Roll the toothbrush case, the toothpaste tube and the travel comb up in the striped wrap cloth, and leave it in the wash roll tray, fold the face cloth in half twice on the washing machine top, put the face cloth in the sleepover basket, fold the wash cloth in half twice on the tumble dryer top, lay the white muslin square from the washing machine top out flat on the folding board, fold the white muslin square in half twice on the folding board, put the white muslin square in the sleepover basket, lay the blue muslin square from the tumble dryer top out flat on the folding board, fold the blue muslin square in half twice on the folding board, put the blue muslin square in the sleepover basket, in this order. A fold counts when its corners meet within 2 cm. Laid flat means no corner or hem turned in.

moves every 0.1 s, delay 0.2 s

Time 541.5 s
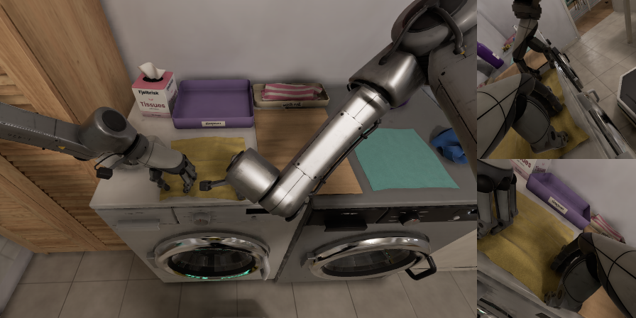C549 R501631339500600502498498600043t513520634i525575635m507581635r489576631e571531332 L458631339502600500400502495037t514479633i525425635m506425635r489424631e374529305 E500549

Rt502518497i499492498m499495499r500495500 Lt499506500i500495500
Rt502525496i499490498m499494499 Lt500499501i500501500m500501500r500501500
Rt502524495i499492498m500495499 Lt501489500i500507500m500503500r500505500
R501501500t500511498r500498500 Lt502481498i499511499m500505499
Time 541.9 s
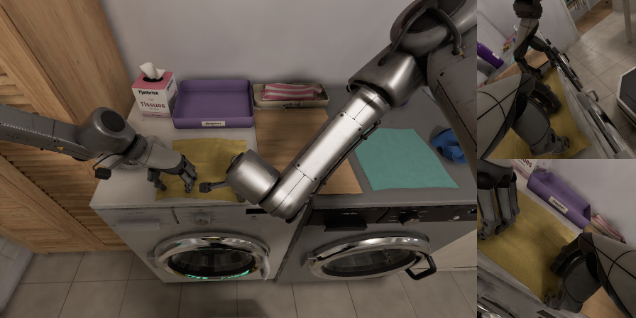C548 R501631338500600502498498600034t514524633i524570634m506578634r489573632e571531333 L457631339502600500400502495050t513485633i525417635m506420635r489420631e374529305 E500549

Rt499500501i500499501m500498501r500496500 Lt502478496i499511498m500505498
Rt498494502i501502501 Lt501485498m500504499r500504500
Rt498494502i501502501r500496500 Lt499497500i500502500m500503500r500505500
Ri501501501m500499501r500497500 Lt498503502r500505500
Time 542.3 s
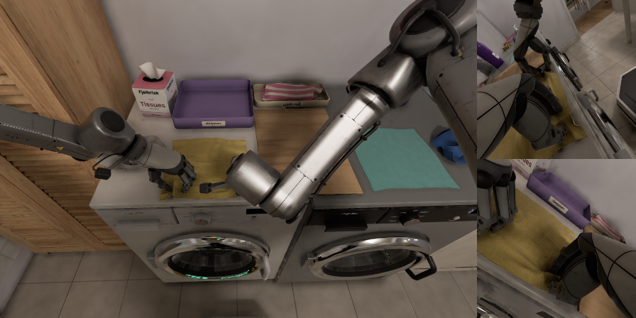C549 R501632339500600503498497600013t517539631i524564634m506573634r489570632e571531332 L457632339502600500400502495023t516466631i524429634m506425634r489425631e374528304 E500549

Rt499496502i500501501 Lt498504502i501500501m500502501r500504500
Lt499504502r500503500
Rr500499500 Lt499505501m500502500r500503500
Rt499497501r500498500 Lm500503500r500503500
Rt499496501 Lm500502500r500501500
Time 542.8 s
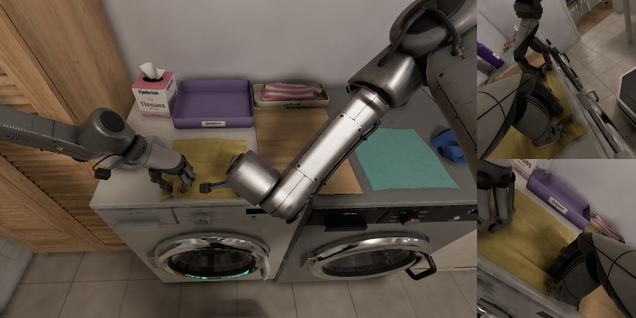C549 R501631339500600503498497600018t516535633i524566635m506572635r489566631e571531332 L457632339502600500400502495021t516466633i525430635m506428635r489432631e373529304 E500549

Lt498507502i500496501m500497501r500495500
L499502499r500492500
L498502499t498510501i500492500m500493500r500490500
Rt499496501 L498502499t499507501i500497500m500498500r500495500
L498502499t498511501i500494500m500495500r500495500
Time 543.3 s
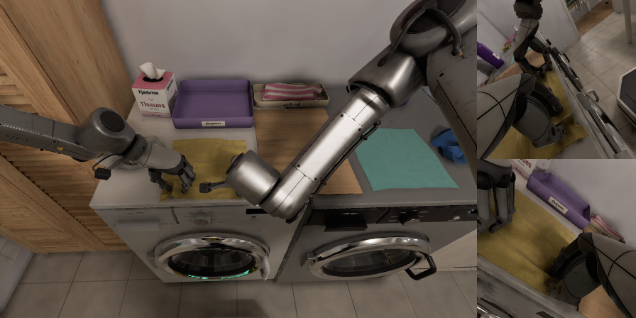C549 R501631339500600503498497600018t516535633i524566635m506572635r489564631e571531332 L457631339502600500400502495025t516468633i525427635m506427635r489429631e373529304 E500549

Lt497515501i500494500m500493500r500493500
L499502499t497521500i500491500m500489500r500490500
Lt497521500i500493500
Lt497518499m500496500
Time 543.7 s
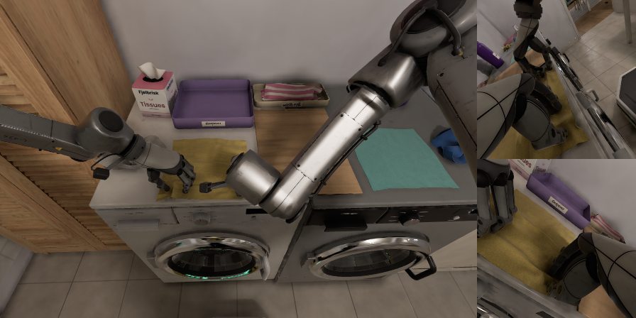C549 R501631339500600503498497600018t516535633i524566635m506572635r489564631e571531332 L456631339502600500400502495037t515473633i525420635m506420635r489420632e373529304 E500549

Lt498513500
hold
Lt500496501i500503500m500501500r500503500
Lt501485500i500507500m500503500r500505500
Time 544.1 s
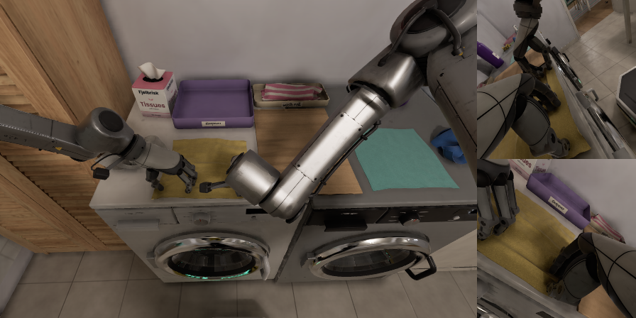C549 R501631339500600502498498600018t516535633i524566635m506572635r489564631e571531332 L456631339502600500400502495060t512489633i525414635m506413635r489413631e373529304 E500549

R501501499 L500501499t502477498i499510499m500505499
R501498499t499496501 L500492501500497499500t502478497i499509499m500505499r500503500
R501493499 L500482502500493499500t500487498m500505499r500504500
R501489499 L499480504500489500500t499499500i500501500m500502500r500502500
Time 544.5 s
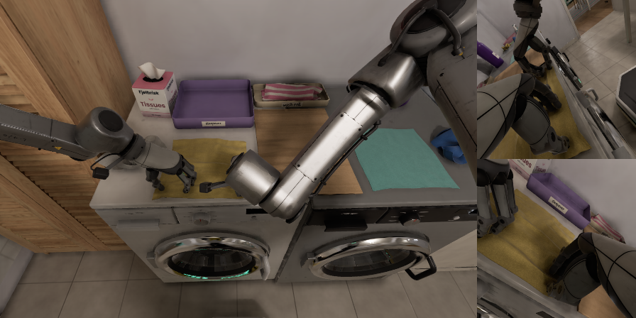C549 R501631339500600502498498600019t516534633i524566635m506572635r489564631e571531332 L456631339501600500400501495046t514480634i524420635m506416635r489417632e373528304 E500549

R501487499 L498486506500486500500t498507502i501497501m500500501r499500500
R501489501t500498500i500502501m500501500r500503500 L498491508500484500500t498513502i501492501m500496501r500495500
R502492504t500499500i500504501m500500501r500505500 L497492509500483500500t498508502i501496501m500500501r500499500
R502492507t499496500i500508500m500503500r500510500 L497492508500483500500t499506500i500496500m500499500r500498500
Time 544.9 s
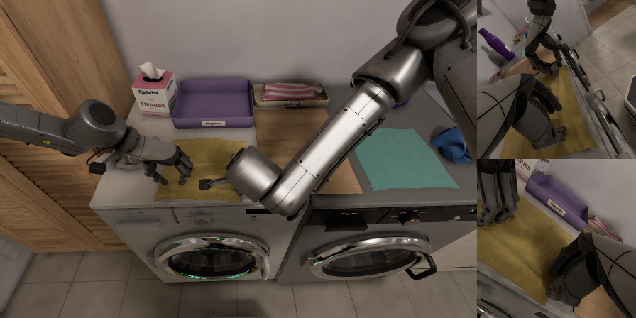C549 R501628339500600503498497600022t515531634i524566635m506572635r489564631e572528332 L455625341502600500402502480033t515470633i524424635m506419634r489420632e372522301 E500549

R502492508t500499500i500504500m500499500r500506500e502490498 L498491508501483500500t500502500i500499500m500501500r500501500
R502492507t499497500i500505500m500503500r500506500 L498491508501484501500
R502492507t500499500i500501500m500501500r500502500 L497492508500484501500t500499500i500501500m500501500
R502492507t499496500i500504500m500504500r500505500 L498493508500484501500t500499500
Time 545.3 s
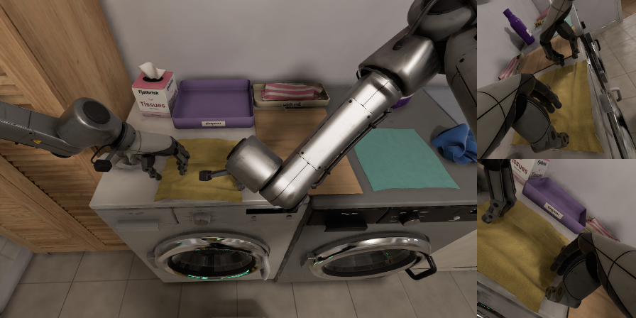C549 R501625341500600502498498600029t515528634i524573635m506574635r489573631e573525331 L454622345502600500410502456046t514480634i525418635m506418635r489417632e373517299 E500549

R501492507500499500500t500499500i500501500m500501500r500501500 L499494507500483501500m500501500r500501500
R501492507t499497500i500504500m500503500r500503500 L500497507501483500500
R502492508r500502500 L501498506501484500500t500499500i500501500
R502493508 L501499506500484501500t500496500i500502500
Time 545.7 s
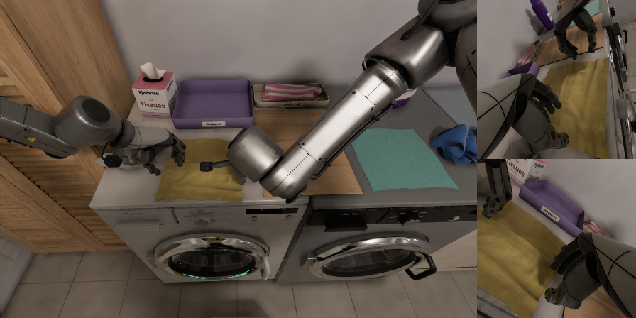C549 R502622345500600502498498600035t514525634i524576635m506576635r489577632e575522330 L452620349501600500423501436044t514480634i525419635m506419635r489418632e377511300 E500549

R502495508500500500500t500499500 L501499506500483501500t500499500i500501500m500501500r500501500
R502497509 L501499507501483500500
R502499510500499500500 L501499506501484500500e507502507
R501499510 L500500506500484501500e506504507
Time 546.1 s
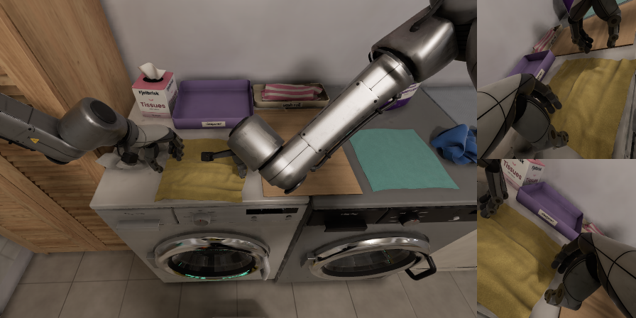C549 R502619348500600502498498600039t514524634i524579635m506578635r489579632e577520329 L452619352501600501441501419041t514477634i525420635m506420635r489419632e382507303 E500549

R502499510 L501500506500484501500t500499500i500501500r500501500e506506508
R502499510 L501499507501483501500t500496500i500502500m500501500e506507509
R502500510500499500500 L501498506501483500500t500499500i500501500e504508508
R501500509 L501499506501484500500e503510508
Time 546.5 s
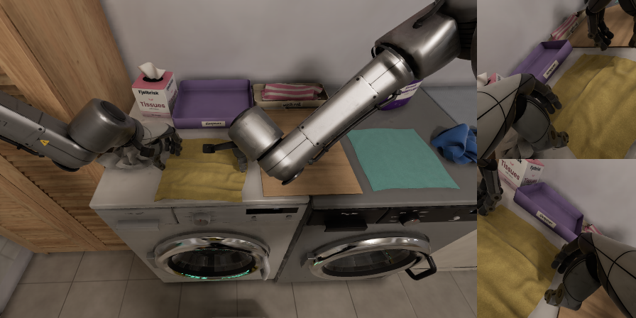C549 R502619353501600502497498600039t514523634i524579635m506578635r489579632e578519329 L452619355501600501462501407042t514478634i525421635m506420635r489420632e384508305 E500549

R501499509 L500500506500485501500e503511508
R501499506 L500499504500490501500
hold
L501499499501499500500
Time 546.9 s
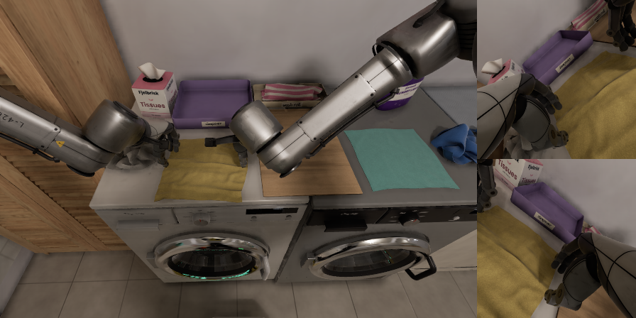C549 R503619358501600502496498600039t514523634i524579635m506578635r489579632e578519328 L451619358501600501486501401039t514477634i525422635m506421635r489421632e385511308 E500549

hold
L501499499
hold
hold
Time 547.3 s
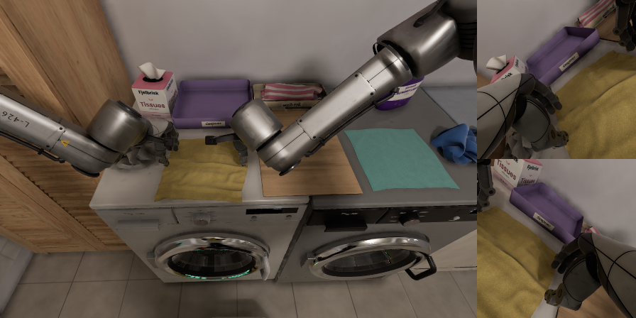C549 R503619358501600502496498600039t514523634i524579635m506578635r489579632e578519328 L451619359501600502490502401040t514477634i525422635m506421635r489421632e385512308 E500549

hold
L501499500
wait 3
R500506498500502500500 L501506498e497511503
R500513497500503500500 L500513498e494522504
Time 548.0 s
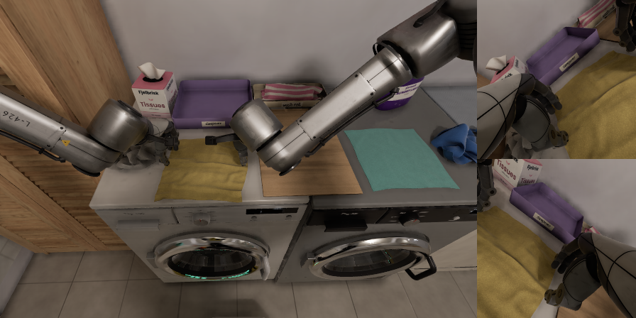C549 R503619358501600502496498600039t514523634i524579635m506578635r489579632e578520328 L451619359501600502490502401040t514477634i525422635m506421635r489421632e385512308 E500549

R499517497500504500500 L499516498e491527503
R499516497501504500500 L499516498e491528502
R499516496501504501500 L499516498e491528501
R500515497500504501500 L500516497e492527501
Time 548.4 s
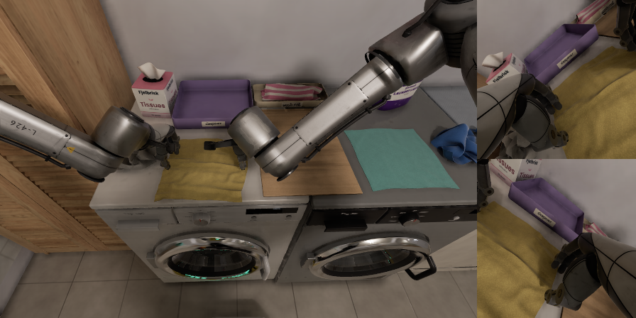C549 R502624358501600502500498600039t514523634i524579635m506578635r489579632e576523330 L451624359500600501490501401040t514477634i525422635m506421635r489421632e382519309 E500549

R501509498500503500500 L500509497e495518500
L500503498500500500500e500508501
R501499498 Le501502501
hold
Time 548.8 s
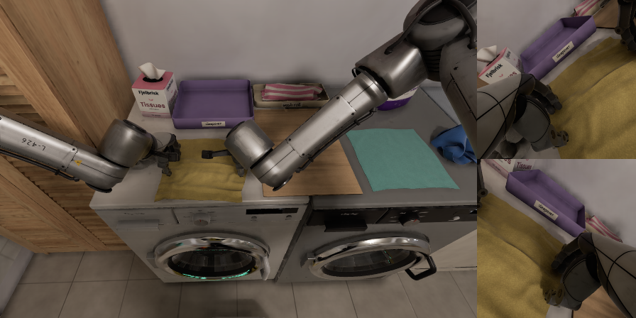C549 R502630357500600502505498600039t514523634i524579635m506578635r489579632e574529331 L451630358500600501490501401040t514477634i525422635m506421635r489421632e379528309 E500549

hold
R501501500 L501501500
R501503500 L501503500
R501504499 L501504499
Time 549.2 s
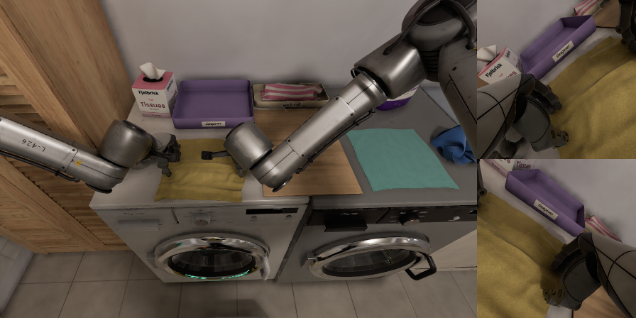C549 R502630357501600502505498600039t514523634i524579635m506578635r489579632e574529331 L451630358500600501490501401040t514477634i525422635m506421635r489421632e379529309 E500549

R501504499 L501503499
R501504499 L501504498
R501504499
Rt500499500 L501503499
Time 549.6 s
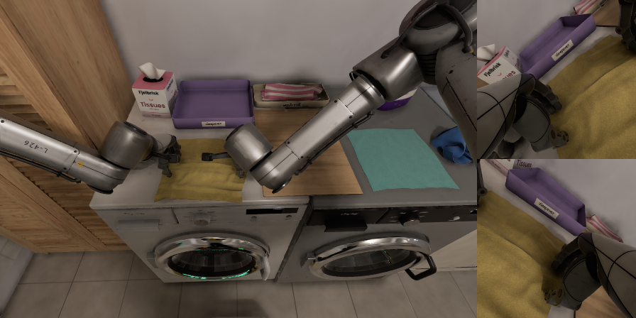C549 R502631357501600502505498600039t514523634i524579635m506578635r489579632e574530332 L451632358500600501490501401040t514477634i525422635m506421635r489421632e379530310 E500549

hold
hold
hold
Rt500499501m500501500 Lt500500501
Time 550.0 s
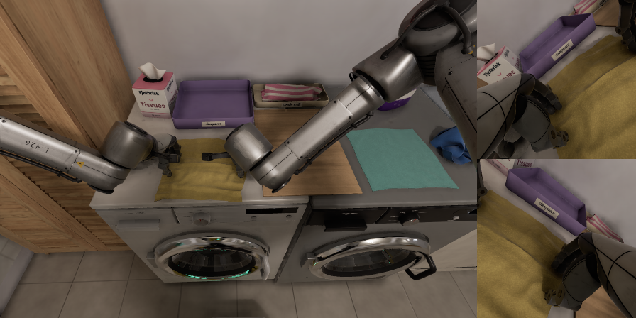C548 R502632357500600502505498600039t514523634i524579635m506578635r489579632e574531332 L451632359500600501490501401039t514477634i525422635m506421635r489421632e379530310 E500549

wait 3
Rt500498500 Lt500501500
R501503499499500500500 L501503499499500500500
hold
hold
Rt500500501i501499500m500499500r500498500 L501502498500500501500t500498500i500501500m500501500r500502500
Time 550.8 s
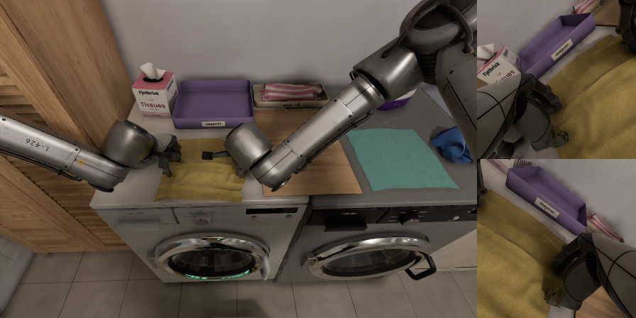C548 R502632357501600501505499600039t514523634i524579635m506579635r489579632e574530332 L451632359500600500489500401039t514477634i525422635m506421635r489421632e379529310 E500549

R501503498t500503500i500499500r500496500 L501502497t500496499r500505500
R501503497t501511498i500494499m500498500r500495500 Lt501490498i500505499m500502499r500506500
R501503497t501518496i499490498m500495499r500496500 L500503497t501483496i499509498m500504499
R500503497t501519495i499489498m500494499r500497500 L500503496t501482496i499510498m500505499
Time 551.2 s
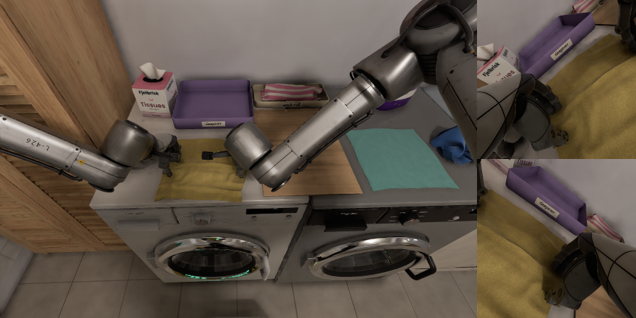C549 R502632357500600501505499600037t514525634i525578635m506578635r489576632e574530332 L451632358500600500489500401037t514475634i525422635m506422635r489424632e380529310 E500549

R500502496t500513496i499492498m500495499r500497500 Lt500487497i499508499m500504500r500502500
R501502496t499508498i500494499m500496500r500496500 L500502496t499492498i500506499m500504500r500503500
R501502496t499504499m500497500r500496500 L500502496t499495499i500505500m500504500r500504500
R501502496t499503500i500497500m500497501r500497500 L500502496t499496499i500504500m500504500r500504500
